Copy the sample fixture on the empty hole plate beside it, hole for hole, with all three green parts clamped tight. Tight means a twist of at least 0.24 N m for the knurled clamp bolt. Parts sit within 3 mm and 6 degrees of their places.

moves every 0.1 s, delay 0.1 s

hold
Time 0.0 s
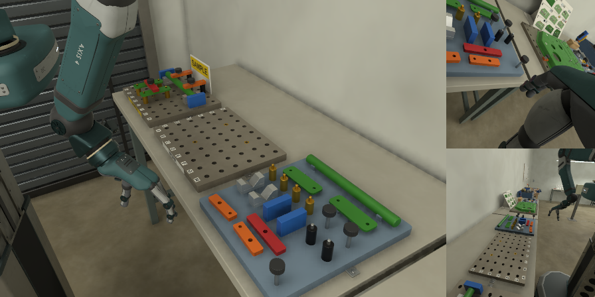C533 R453627392500600501592500461096t515488623i523605624m506606625e464497383

hold
Ri501500500
Ri502500500m501500500
Rm502500500
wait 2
Ri501500500
hold
Rt500501500i500499500m500499500
R507500503500498500500t500511501i500485501m500488500
R519500509501494501500t500513501i500485501
R531499516501490502500t500514501i500488500m500488500
R539498522501488502500t500513500i500489500m501488500
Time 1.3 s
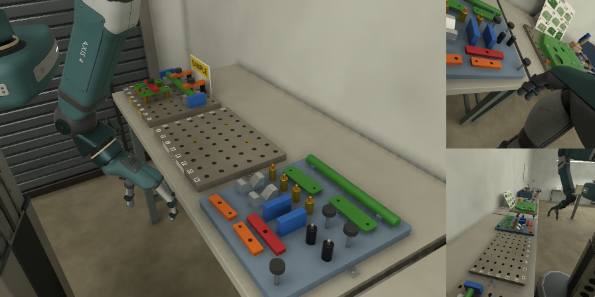C533 R458627394499600501594501467079t515499624i524591625m506595625e465493389

R542495527501487502500t500513500i500488500m501488500
R542492530501487502500t500512500i500488500m500488500
R541490532501488501500t500511500i500488500m500488500
R539488534500488500500t500510500i500495500m500489500
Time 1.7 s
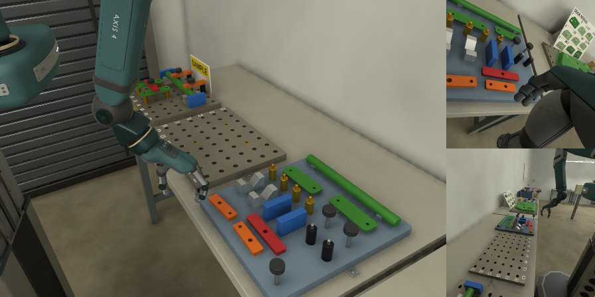C533 R472625403496600501598504482052t515513624i524579625m507582625e465486401

R537486535500489500500t500502500i500496500m500495500
R536485536500489500500t500503500m500496500
R534484537500490499500i500497499m500498499
R533483538500490499500t501510498i500494499m500494498
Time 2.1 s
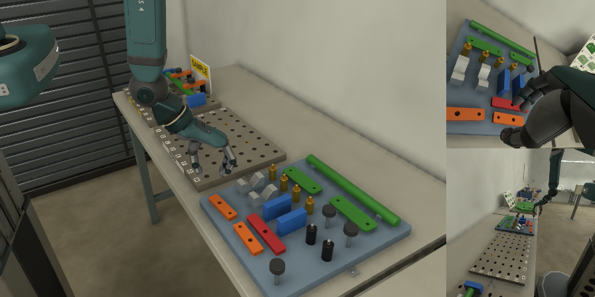C533 R488620417495600500600505499037t515520625i524572625m507572625e462478414

R533482538500491499500t500504500i500498500m500498500
R533482537500491498500t500499500i500502501m500501501
R532482536500492498500
R532481536500493498500i500502500
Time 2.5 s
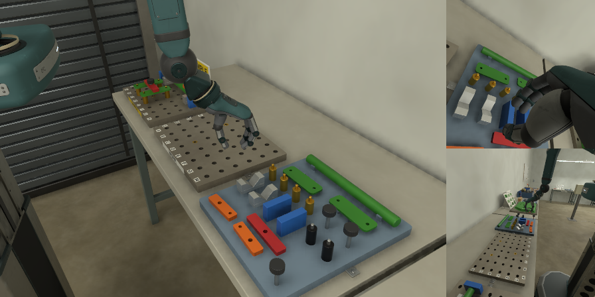C533 R502613432497600500599503513029t515525624i524569625m507569625e459473423

R532481537500493498500
R532481537500493498500
R532481536501494499500
R531480535501495499500
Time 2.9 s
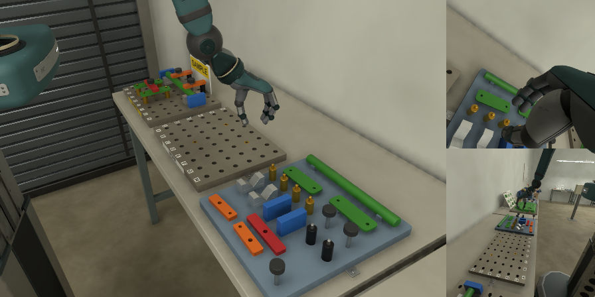C533 R517604449500600499597500524033t515523624i524571625m507570625e456471431

R527482532501496499500
R521485527501496500500
R513490518
R505495508500499500500
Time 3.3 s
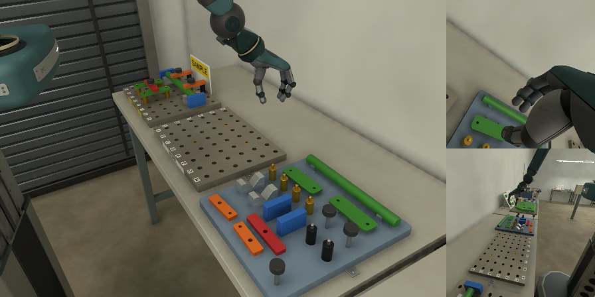C533 R528597461500600500595500530033t515523624i524571625m507571625e455471435

hold
hold
hold
R500502500
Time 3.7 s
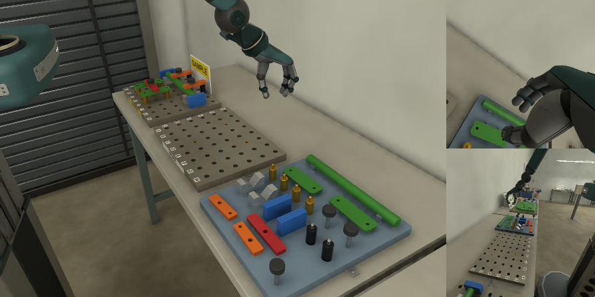C533 R528596462500600500595500530033t515523624i524571625m507571625e455471435

R500507500e500507500
R500513500e500514500
R500519500e500519500
R500524500e502523500
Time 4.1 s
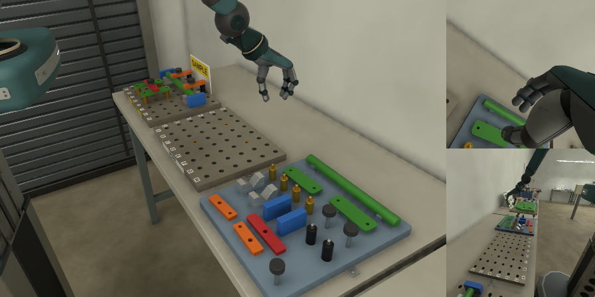C533 R528599463500600500595500530033t515523624i524571625m507571625e455474435

R500526500e502525501
R500525500e501524500
R500522500e500522500
R500521500e500521500
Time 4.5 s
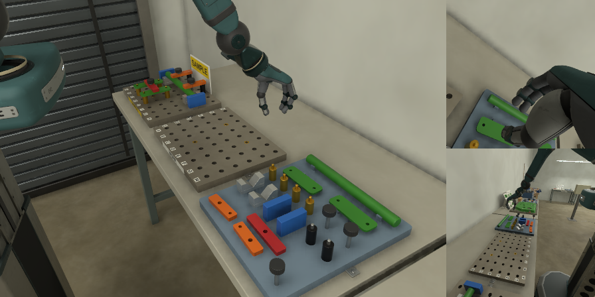C533 R528610463500600500595500530033t515523624i524571625m507571625e455484435

R500521500e500521500
R500522500e500521500
R500520499e499520500
R500520499e499521500
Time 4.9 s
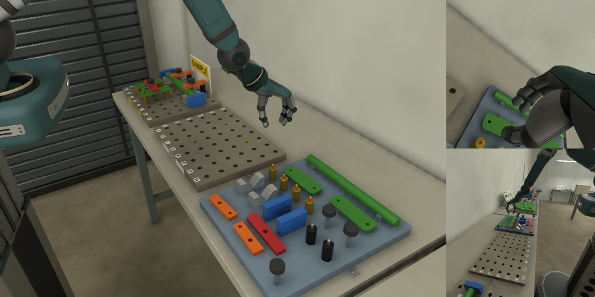C533 R528619463500600500595500530033t515523624i524571625m507571625e456493436

R500521500e499522500
R500523500e500523500
R500523500e500523500
R500522500e500522500
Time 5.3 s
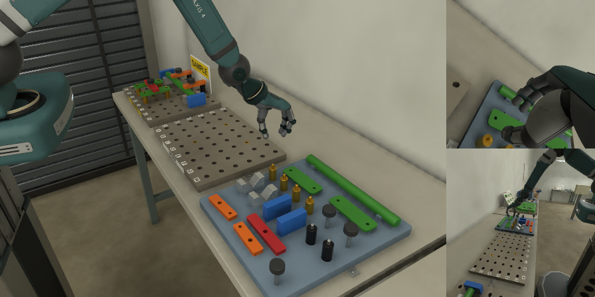C533 R528629462500600500595500530033t515523624i524571625m507571625e455505435

R500517500e498519500
R500511500e497513499
hold
hold
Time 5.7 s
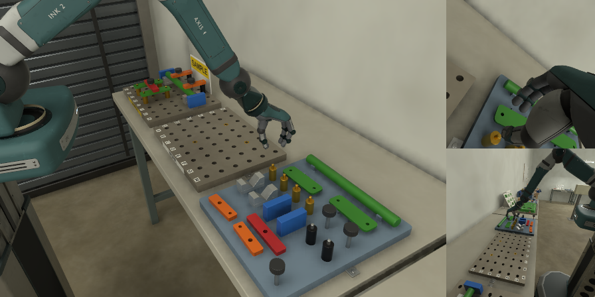C533 R528636463500600500595500530033t515523624i524571625m507571625e455510435

hold
hold
R500501500
R499502499
R498509495500501500500
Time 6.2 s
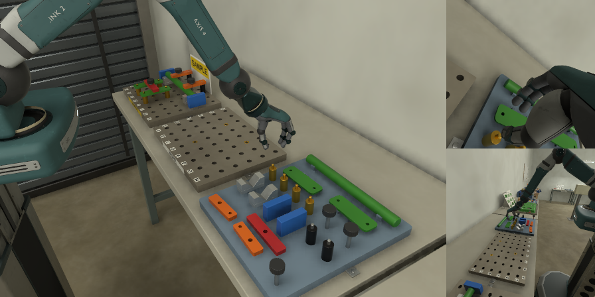C533 R528636463500600500595500530033t515523624i524571625m507571625e455510435

R497518490500502500500
R497525489500502500500
R498528491
R499530495
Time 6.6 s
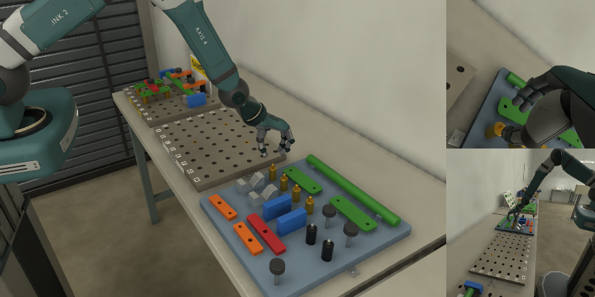C533 R527642459500600500596500528033t515523624i524571625m507571625e457514435

R499529498
R500523499
R500516500
R500508500
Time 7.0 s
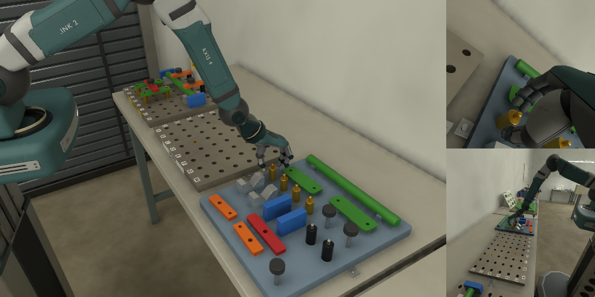C533 R527654458500600500596500528033t515523624i524571625m507571625e462522435

hold
hold
hold
Rt500506500i500494500m500494500
Rt500503500i500498500m500498500
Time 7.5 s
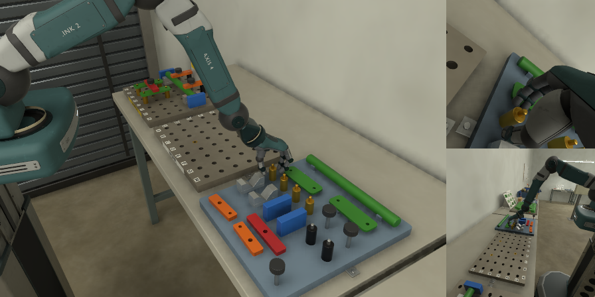C533 R527656458500600500596500528033t515523624i524571625m507571625e463524436

R500500499t501515497i499493499m500493498
Rt500504500i500495500m500495500
hold
R500500500i501500500m500501500
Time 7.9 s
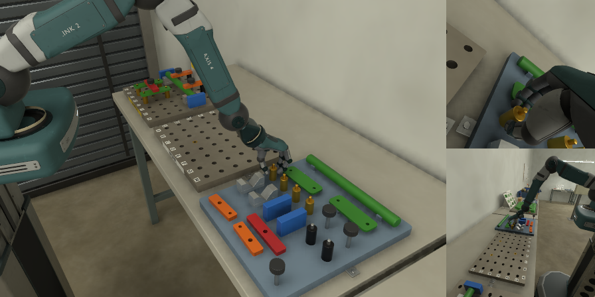C533 R527656458500600500596500528017t516532623i523565625m507564625e463524436

Rt501514496i499494498m499494497
Rt503528489i498487495m499488494
Rt504532485i497484494m499485493
R500498500t503529487
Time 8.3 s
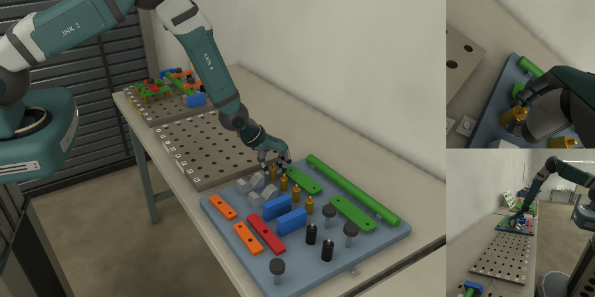C533 R527656458500600500596500528014t516534623i524563625m506562624e463524436

R500496500t503529487i497482494m500485494
R500493500t503527488
R500491500t503526489i498484494m500486494
R500490500t502523490i498486494m499488494
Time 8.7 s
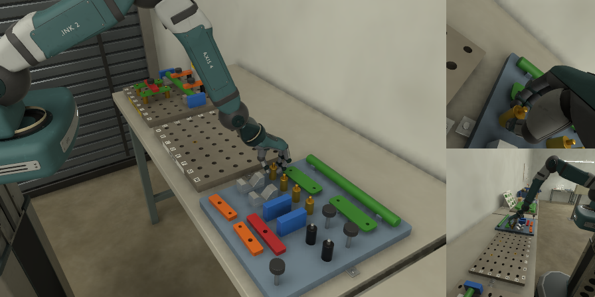C533 R527654458500600500596500528013t515534623i524563625m507562625e462522435

R500489500t502520492i498488496m499489495
R500484500t502518493i498489496m499490495
R499477501t502517494i498490497m499491496
R497470504
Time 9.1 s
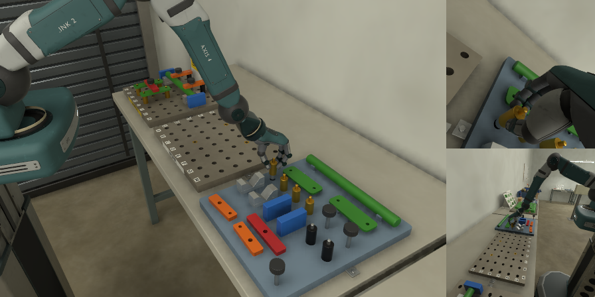C533 R527650458500600500596500528013t515534623i524563625m506561625e460519435

R494467509500498500500
R489473516500496500500
R483482523500495500500
R477491531500493501500t502519493i498489496
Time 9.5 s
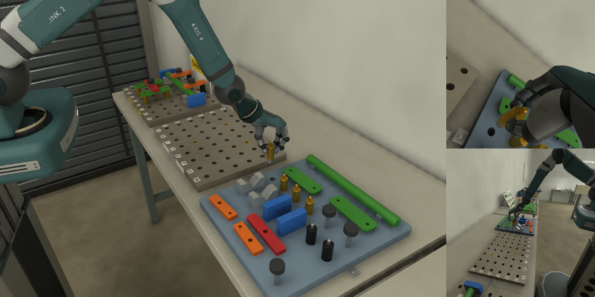C533 R525637462500600500595500531013t515534623i524563625m505561624e454510435

R472498539500491501500
R468502544500489500500
R466503546500488500500
R465503546500488500500
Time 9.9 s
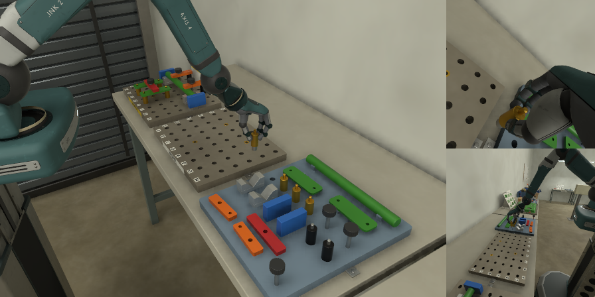C533 R514636476500600500591500542013t515534623i524562625m505561624e449507442

R465503547500489500500
R465504547500488500500
R465504547500488500500
R465503547500488500500
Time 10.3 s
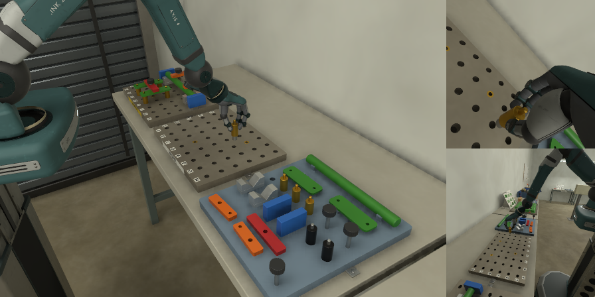C533 R499637495501600499582500557013t515534623i524562625m505561624e444507452

R464502548501489501500
R464503548501489501500
R465503547500488500500
R468504542500489500500
